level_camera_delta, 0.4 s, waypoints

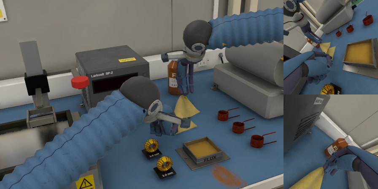R 124 410 878, 0 100 0, -9 0 100, 0, tips 14 39 143, 23 44 142, 6 45 142, -10 42 138. L 37 458 639, 4 100 9, -34 10 -94, 0, tips 35 -90 107, 29 -118 142, 6 -31 68, -9 -29 62. Camera 463, -2 43 90, 100 5 0

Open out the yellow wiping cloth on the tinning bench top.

R500501500t502516497i497491496m501496497r500501500 L499506499497500502500t500500500i500507502m500501500r500500500
